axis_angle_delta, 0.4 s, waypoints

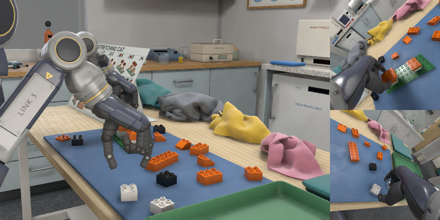R 333 -208 84, 0 0 -100, 93 -36 0, 27, tips 15 18 124, 15 76 125, 6 44 75, -10 40 66, -22 39 60. L 490 165 80, -3 0 -100, -99 13 3, 16, tips 15 -25 124, 15 -67 126, 7 -45 63, -10 -42 56, -22 -42 51. Base. Camera 44 -829 338, 50 84 -22, 86 -51 2

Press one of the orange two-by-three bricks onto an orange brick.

right position: 0.0 0.0 0.0; gripper: 2.8; thumb: 0.0 -0.1 0.0; index: 0.0 0.0 0.0; middle: 0.0 0.0 0.0; ring: -0.1 0.0 0.0; little: 0.0 -0.1 0.0
left position: 0.1 0.1 -0.4; gripper: 0.1; thumb: 0.1 -1.0 -0.2; index: 0.2 1.0 -0.3; middle: 0.0 0.0 0.0; ring: -0.1 0.0 0.1; little: 0.0 0.0 0.0
base: 0.0 0.0 0.0
